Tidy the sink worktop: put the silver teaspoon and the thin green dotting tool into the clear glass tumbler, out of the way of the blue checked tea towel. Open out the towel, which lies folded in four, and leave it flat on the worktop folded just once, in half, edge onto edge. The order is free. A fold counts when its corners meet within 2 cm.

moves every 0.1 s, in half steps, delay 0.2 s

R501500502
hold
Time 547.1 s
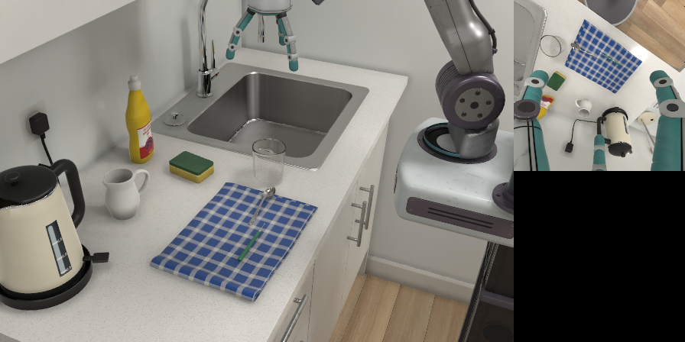C534 R507597490499600500461500408119t500431623i559534623m441534623e565544484

hold
R504498503
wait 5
R502504504500502500500t500501500i499500500m501500500
R502520517500512500500t500512500i490494500m510494500
R502538533500522500500t500511503i489493504m511493504
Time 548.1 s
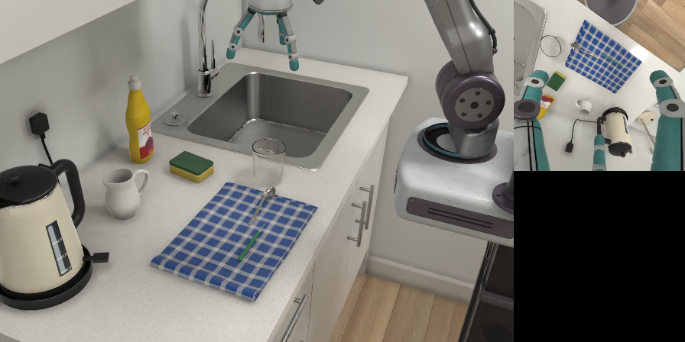C534 R507597490499600500460500408119t500431623i559534623m441534623e565544484

R502550546500530500500t500501499i498499499m502499499
R503558553500534500500t500500499i499499499m501499499
R503562553500536500500t500499498i501501498m499501498
R503562553500536500500t500503499i498499499m502499499
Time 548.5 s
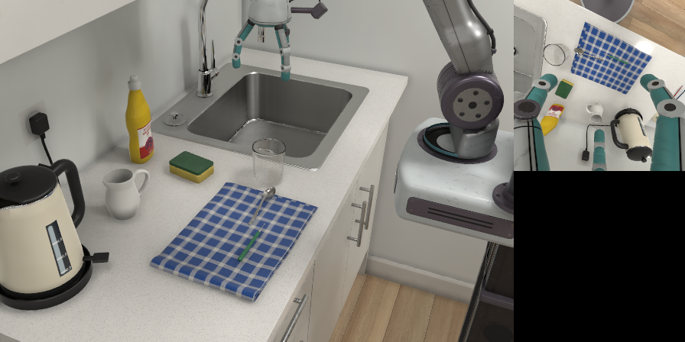C534 R507606497500600500445500416106t500439624i551530625m449530625e564544486

R503560553501536502500t500505501i494496501m506496501
R503562553501536502500t500521501i474485500m526485500
R502562551500536500500t500506501i493496501m507496501
R502562551500536500500t500496499i506504499m494504499
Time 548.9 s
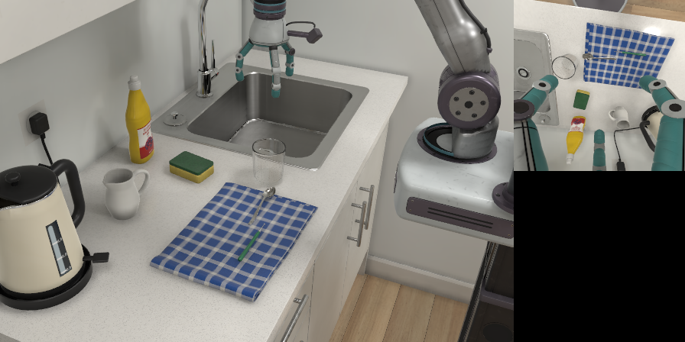C534 R507619508500600500425500434097t500444624i547527624m453527624e561546491

R503562553500536500500
R503560553501538502500t500494499i509505498m491505498
R503560553501538502500
R503562553500536500500
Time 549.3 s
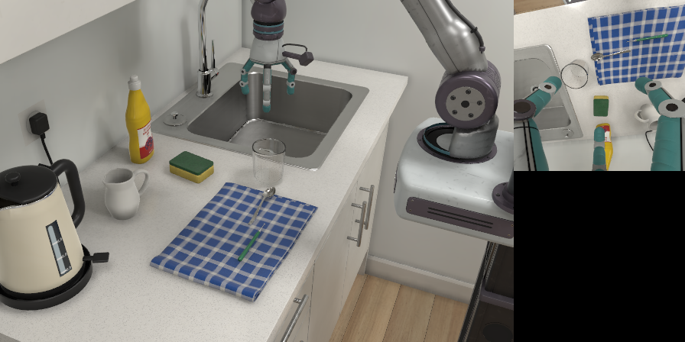C534 R507633519500600500410500456095t500445624i547527624m453527624e556551498

R503564553500536500500
R503564553501536502500
R503570548501534502500
R503574544500530500500
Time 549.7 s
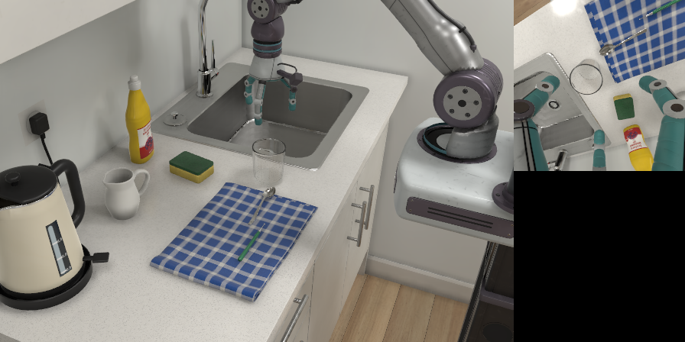C534 R507646530500600500402500482100t500444623i549528623m451528623e551558506

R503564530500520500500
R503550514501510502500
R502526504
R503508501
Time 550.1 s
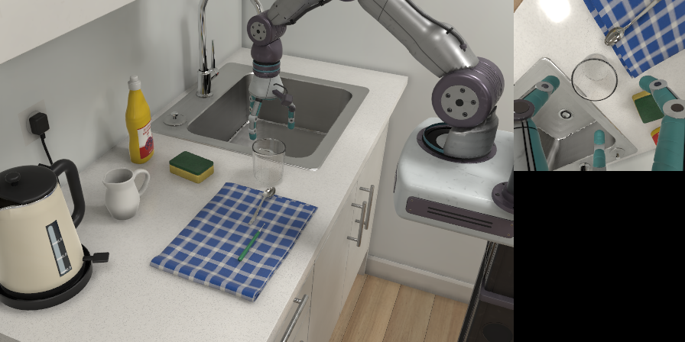C534 R507661538501600500400501501100t500443623i549528623m451528623e546567513

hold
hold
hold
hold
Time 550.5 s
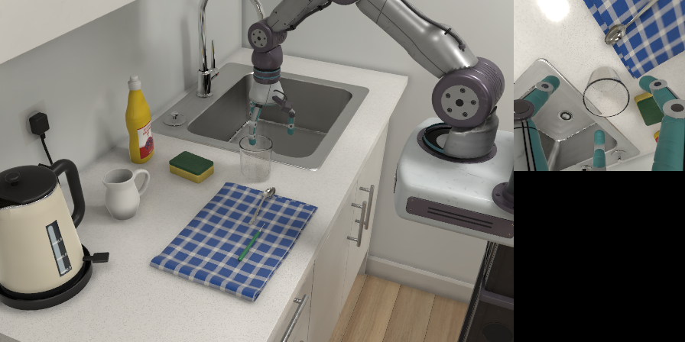C534 R507663538500600500400500501100t500443623i549528623m451528623e545569514

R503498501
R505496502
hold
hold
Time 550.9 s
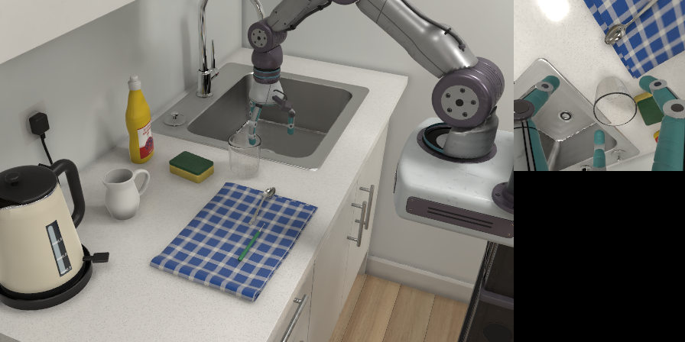C534 R507663538500600500400500501100t500443623i549528623m451528623e545569514

hold
R487506509
R472510520
R460514526
R454516529
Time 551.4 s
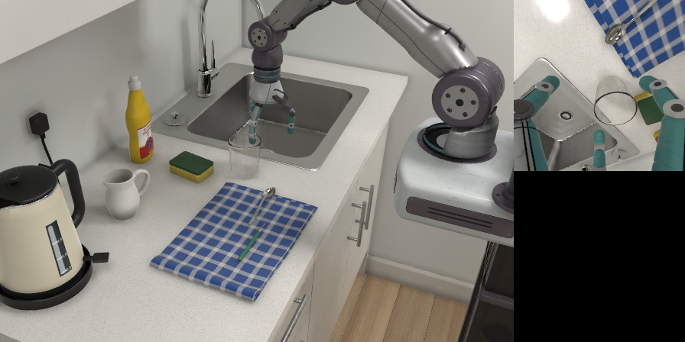C534 R506664539500600500400500501100t500443623i549528623m451528623e544572515

R460514526
R472510520
R486504512
hold
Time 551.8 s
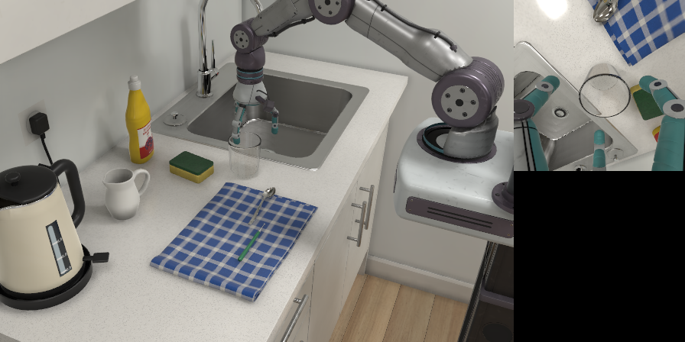C534 R497667544500600500400500501100t500443623i549528623m451528623e539583518

hold
hold
R498522501
R495546503
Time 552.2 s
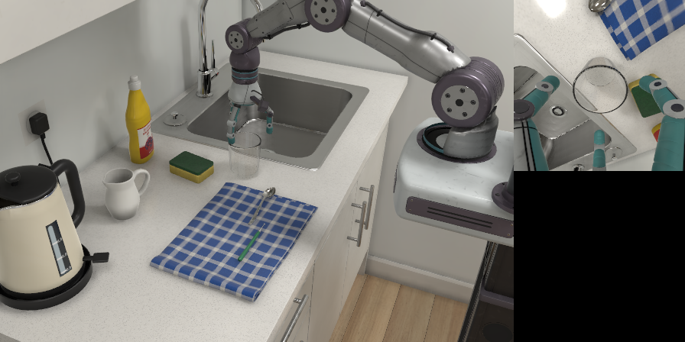C534 R495667545500600500400500501100t500443623i549528623m451528623e539583518

R496556502
R500548500
R503528501
hold
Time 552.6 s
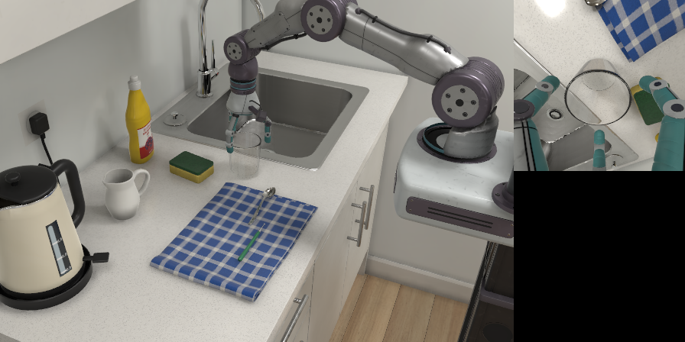C534 R494675546500600500400500501100t500443623i549528623m451528623e537590519

hold
hold
Rt500507500i494497500m506497500
Rt500513500i489494500m511494500
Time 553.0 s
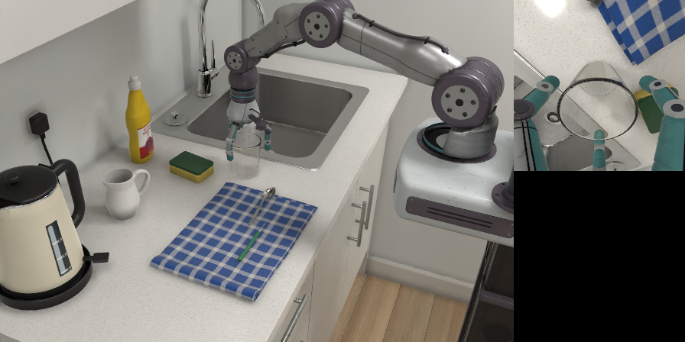C534 R495679546500600500400500501100t500443623i549528623m451528623e537592519

Ri489494500m511494500
Ri489494496m511494496
Rt500493500i489494492m511494492
Rt500495500i497498501m503498501
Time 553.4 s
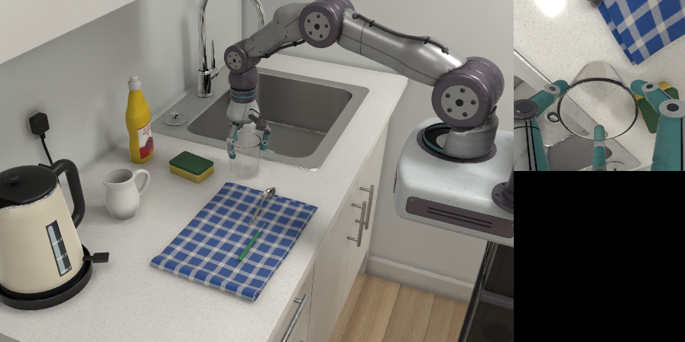C534 R495679546500600500400500501077t500454623i539522623m461522623e537592519

Rt500504500i495497503m505497503
Rt500511500i488493502m511493502
Ri487492499m512493499
Rt500514499i484491494m516491494
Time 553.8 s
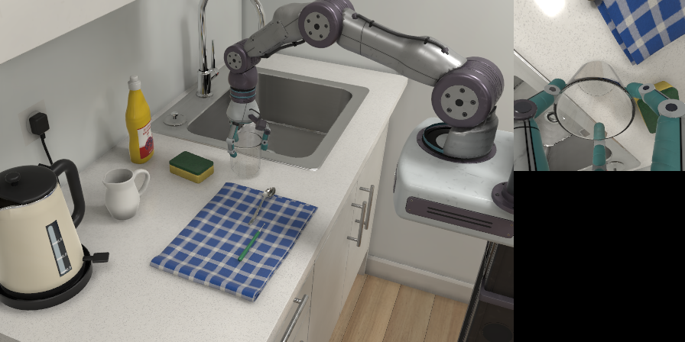C534 R494679546500600500400500501073t500451623i535520622m466520622e537592519

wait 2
Rt500513499
R504498500
R514492501
R528486501
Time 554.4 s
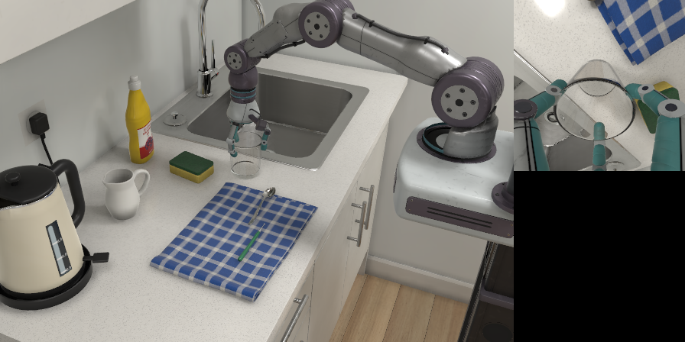C534 R494679546500600500400500501071t500452623i534520621m467519621e537592519

R538486503
R543490504
R545494503
R544498501
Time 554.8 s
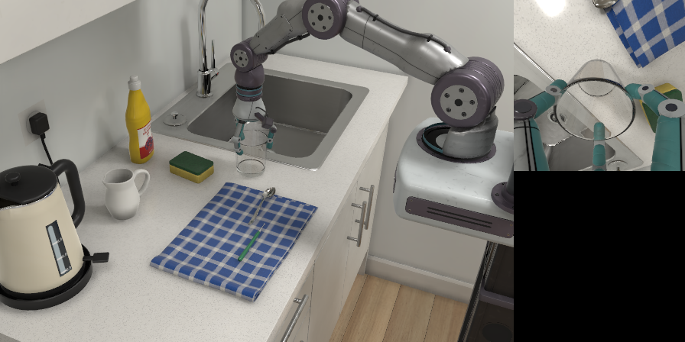C534 R500677546500600500400500501071t500452623i534520621m467519621e540585520

R542498502
R540500503
R535504502
R526506502
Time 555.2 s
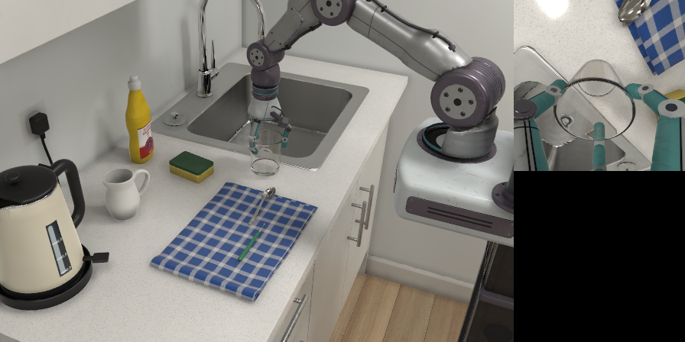C534 R509677547500600500400500501071t500452623i534520621m467519621e543580522

R514504501
R507500501499500498500
hold
hold
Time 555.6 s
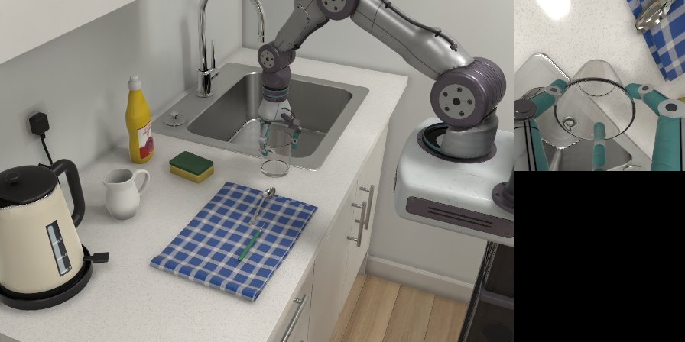C534 R513679547500600500400500501071t500452623i534520621m467519621e544579523

R502498499t500510500i488494497m511494497
Rt500503500i496498499m504498499
Rt500499500i501500501m499500501
R503498501t500497500i503501503m498501503
Rt500495500i504502502m496502502
Rt500492500i510506502m490506502
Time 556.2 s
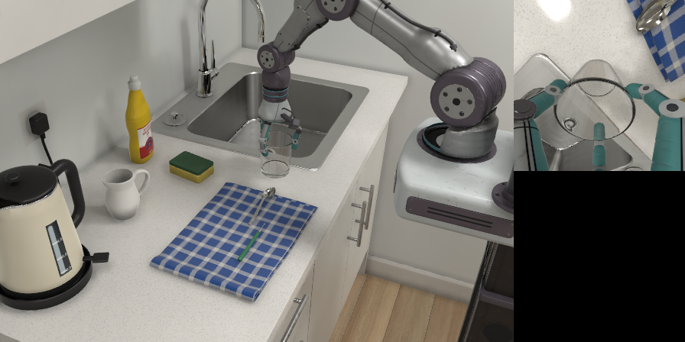C534 R513679547500600500400500501073t500451623i535520621m465520621e544580523

Rt500496500i508505500m491505500
Rt500501500
hold
hold
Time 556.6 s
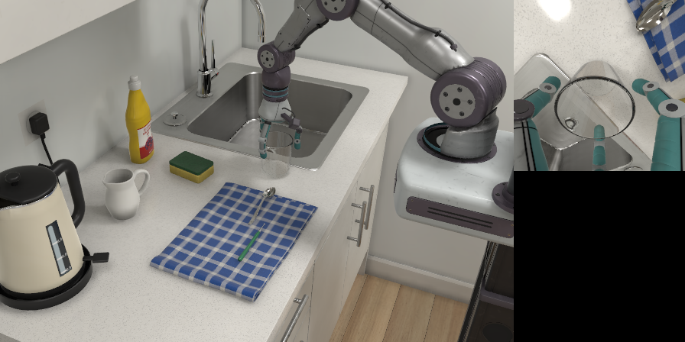C534 R513679547500600500400500501092t500444623i544526624m456525624e544580523

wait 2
R503482501
R503462501
R503448501
R502446499
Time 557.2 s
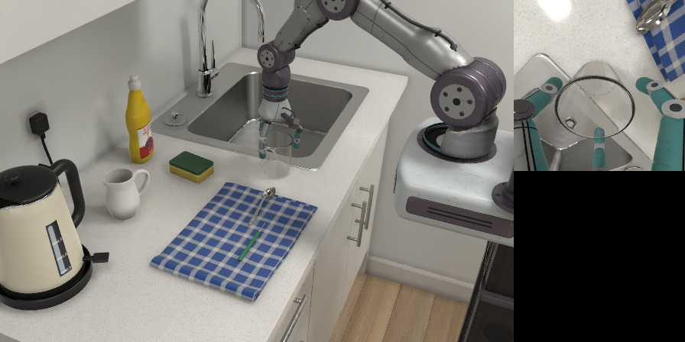C534 R513677547500600500400500501092t500447623i546526623m455526623e545579522

R502464499
hold
hold
R503500501
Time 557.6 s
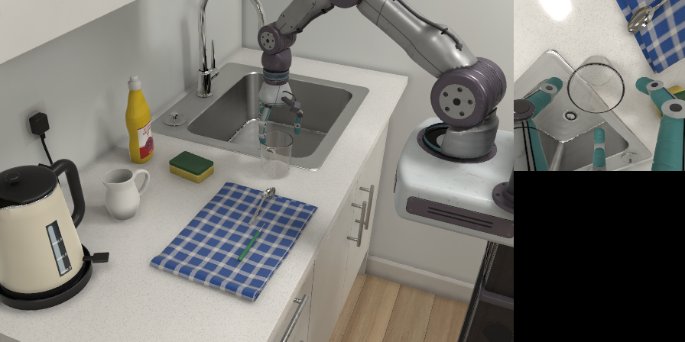C534 R513668547500600500400500501092t500447623i546526623m455526623e547573520

R503500496t500510500i495497500m505497500
R497496477500504500500t500516495i489494498m511494498
R491494453500508500500t500513495i489494497m511494496
R485492429500512500500t500506497i489494492m511494492
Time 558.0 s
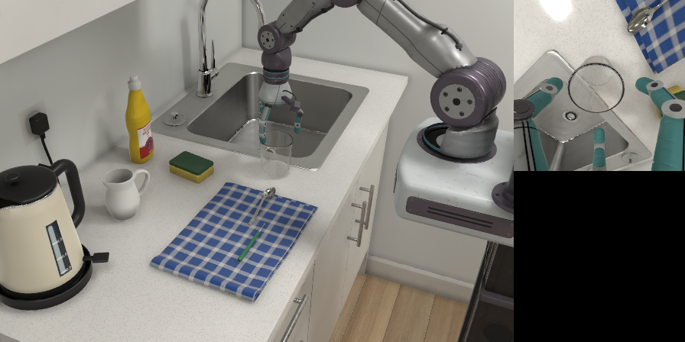C534 R513668547500600500400500501089t500449623i545526623m456526623e547572520

R482492415500514500500t500505497i488493490m511493490
R481496410500514500500t500512492i490494491m510494492
R482504412500514500500t500510493i491495496m509495496
R482510415500514500500t500506495i492495498m509495498
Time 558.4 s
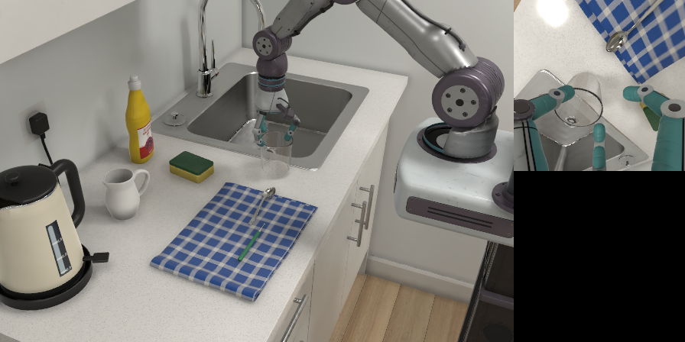C534 R509666531500600500401500511053t500465618i527516614m472516614e544568510

R482516419500514500500i495497500m505497500
R483520421500514500500t500503499i495497500m505497500
R483524421500514500500t500506500i496498500
R483526421500514500500t500506500
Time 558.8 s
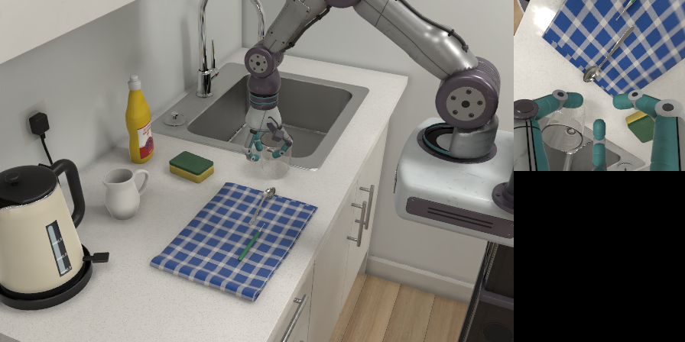C534 R505668514500600500402500520035t500473611i520511611m481511611e540567502

R484526423500514500500m502499500
R484526424501512502500t500504500
R484526427501512502500t500501499i497498498m504498498
R486530431500510500500t500502500i499500500m500500499
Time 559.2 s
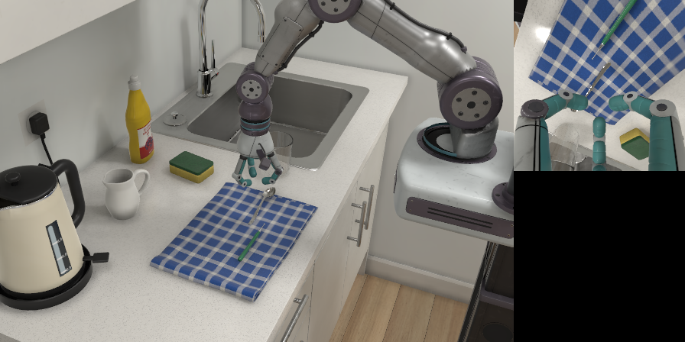C534 R501674497501600500405501530026t500479611i516509611m484509611e535571492

R487532437500508500500m499500500
R488534443i501501501
R489536449501504502500
R490538456
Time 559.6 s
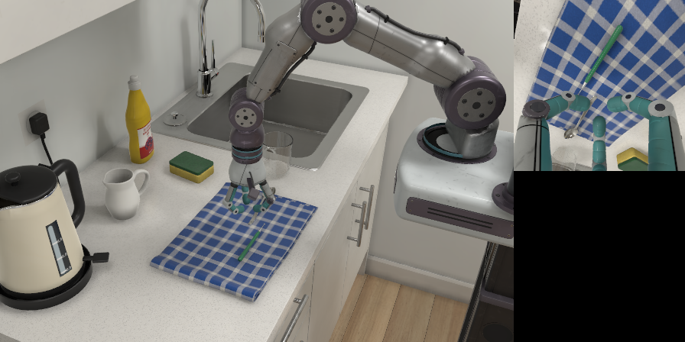C534 R498681482501600500407501537022t500482611i515509611m485509610e531576482

R493536461
R493534465
R495530473
R499518485
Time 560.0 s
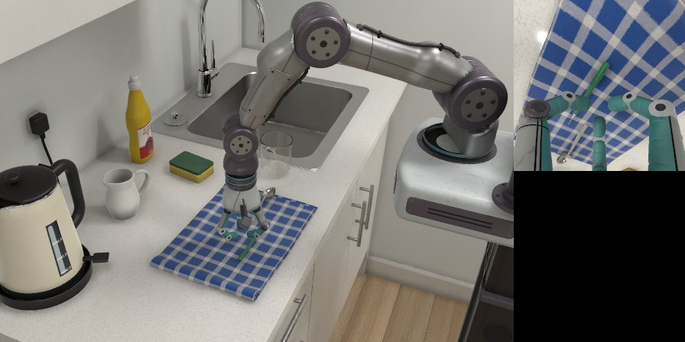C534 R495689471500600500408500539023t500482611i516509611m484509611e528584475

hold
hold
R503498501500502500500
hold
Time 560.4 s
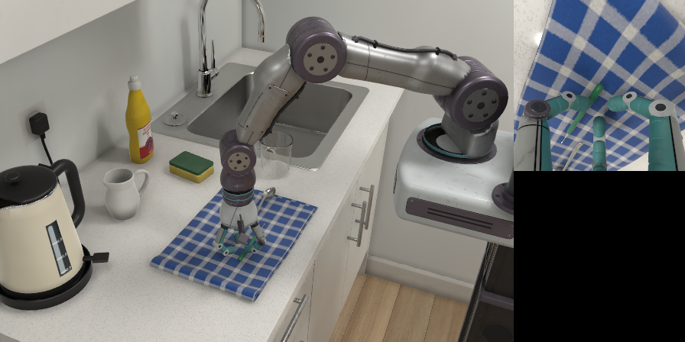C534 R494693468500600500408500539023t500482611i516509611m484509611e527588472

hold
R507504496
R510510493
R508508494499500503500
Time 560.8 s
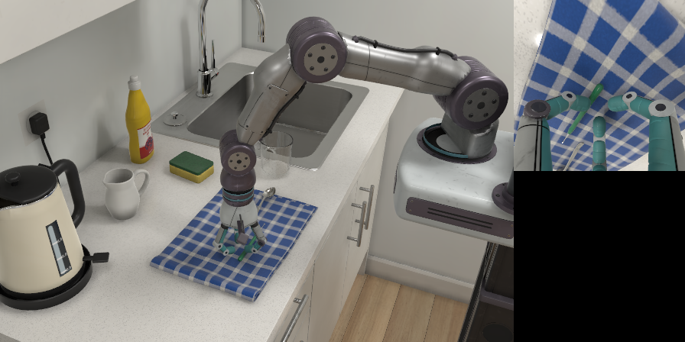C534 R494693467500600500408500539023t500482611i516509611m484509611e527588472

hold
hold
hold
R503500501
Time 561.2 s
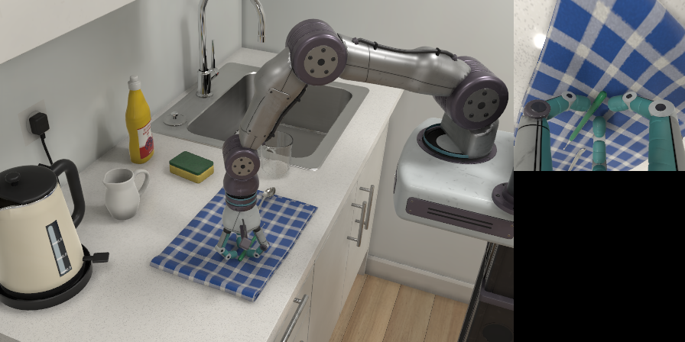C534 R495695466499600500408499539023t500482611i516509611m484509611e527589471

R503504501499502498500
R501508502
R501510502
R503510501
R503508501500500500500
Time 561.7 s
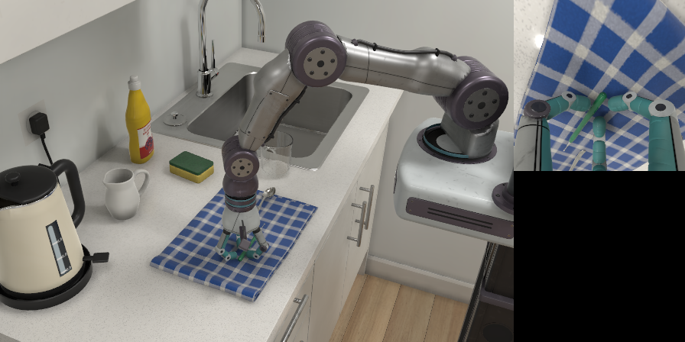C534 R495696466500600500408500540023t500482611i516509611m484509611e526590471

R503508501
R503498501
hold
hold
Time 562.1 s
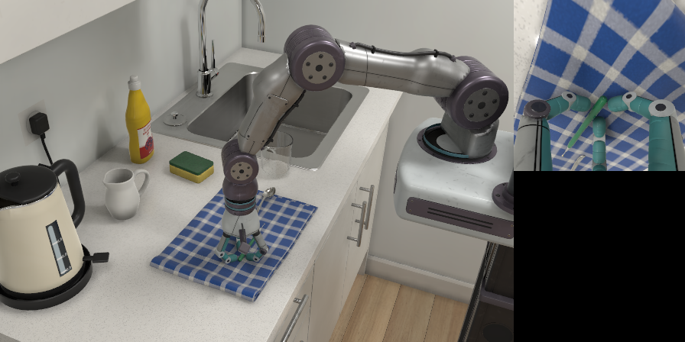C534 R495697466500600500408500540022t500482611i515509611m484509611e526591471

hold
hold
hold
hold
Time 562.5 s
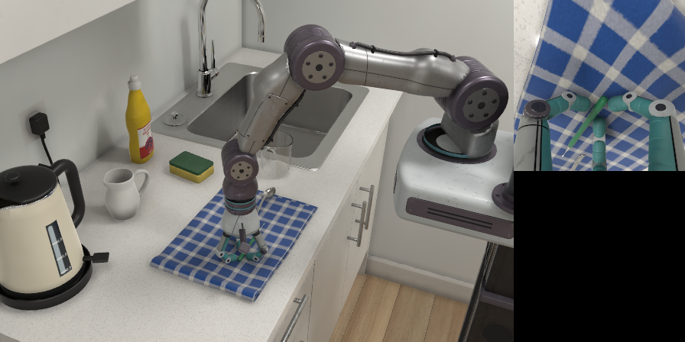C534 R495697466500600500408500540023t500482611i515509611m484509611e526591471

hold
hold
hold
Rt500505500i496498500m504498500
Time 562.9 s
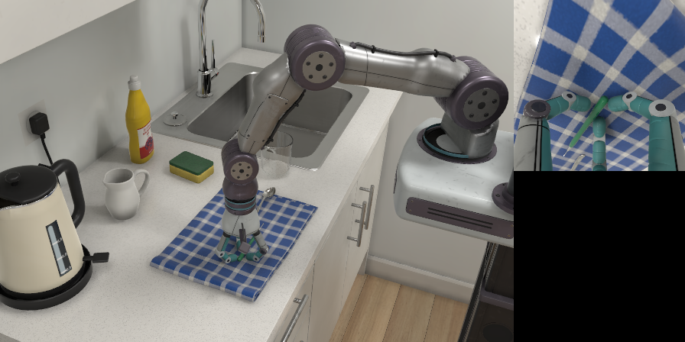C534 R495697466500600500408500540023t500482611i515509611m484509611e526591471

hold
Rt500505500i496498500m504498500
R503502501t500504500i496498500m504498500
Rt500502500i496498500m504498500
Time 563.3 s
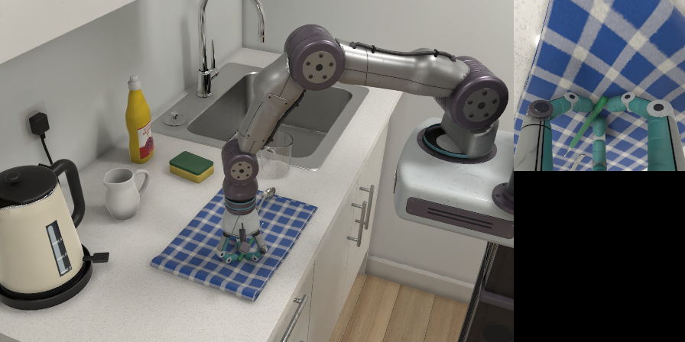C534 R495697466500600500408500540017t500486611i513508611m486508611e526591471

Rt500498500i500500499m504498500
R502500504i501500500m505497500
Rm505497500
R503500501t500503499i497498499m502499498
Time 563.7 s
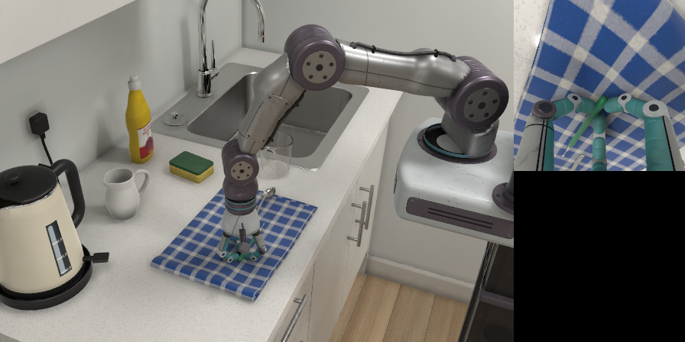C534 R495697466500600500408500540012t500487611i511506611m489506611e526591471

Rt500506497i494496496m504498495
Rt500508496i491495494m507496493
hold
R501500502
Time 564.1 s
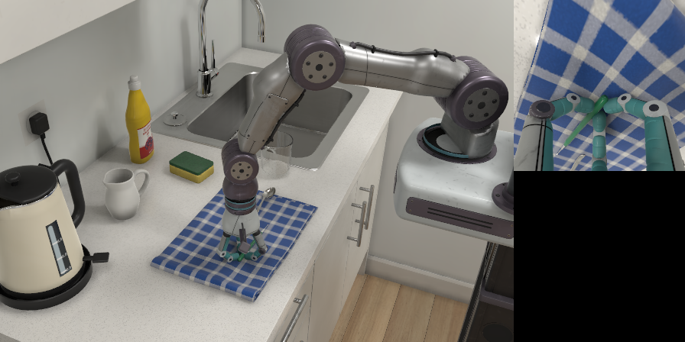C534 R496697466500600500408500540008t500487611i509505610m493504610e526591471

R501502502m506497496
hold
hold
hold
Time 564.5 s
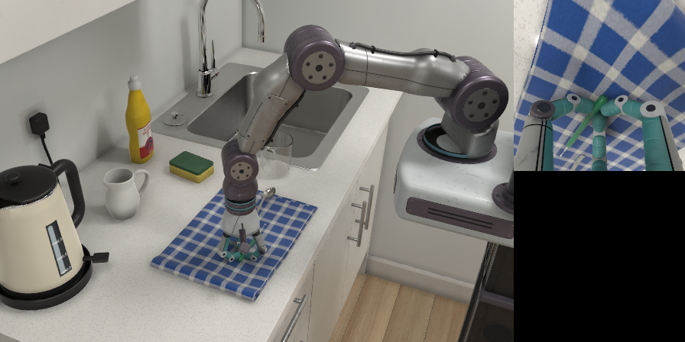C534 R495697466500600500408500540007t500487611i508505609m493504609e526591471

hold
R503490501
R503478501
R503464501499500503500
R505452504500502504500
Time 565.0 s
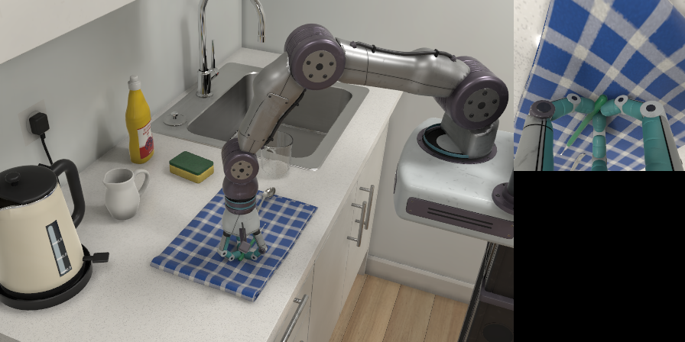C534 R495695466500600500408500540007t500487611i508505609m493504610e526589471

R506434515498508510500
R508420532498518517500
R511416555495532525500
R514420577495544532500
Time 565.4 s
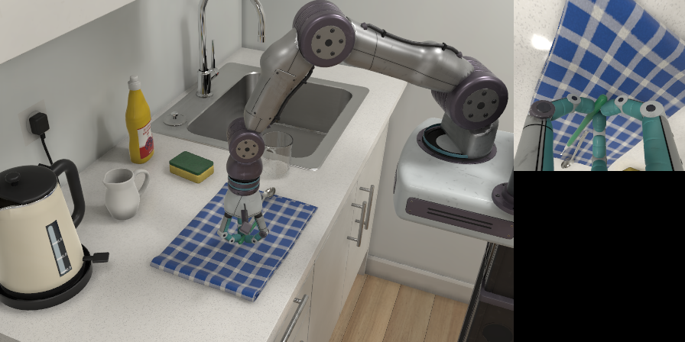C534 R496685468495600500410495544007t500487611i508505609m493504610e529581472

R515424587494550535500
R515428592494552535500
R515432592494552535500
R514436594495550537500
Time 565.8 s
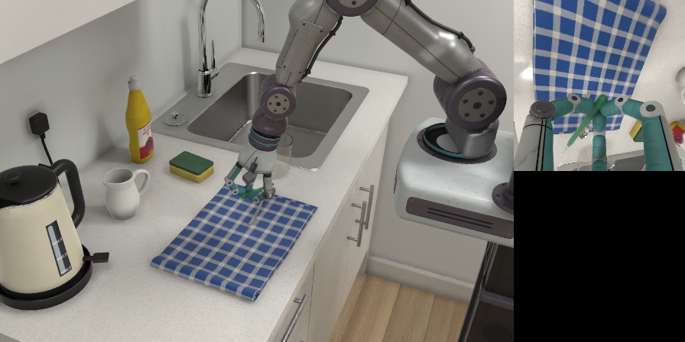C534 R497667483471596501432479570006t500487611i508504609m493504610e540563481

R515444596495550537500
R516452598495552537500
R514462599494552540500
R514472602494550540500
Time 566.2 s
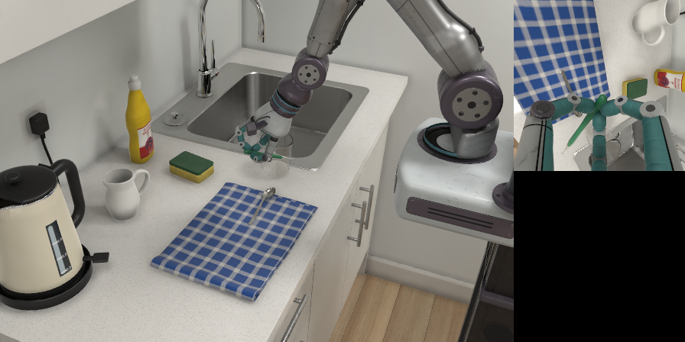C534 R499653504446583513476470592006t500487611i508504609m494504610e552552492

R515482601494548540500
R516488602495548541500
R514494603494548544500
R514496603494546544500
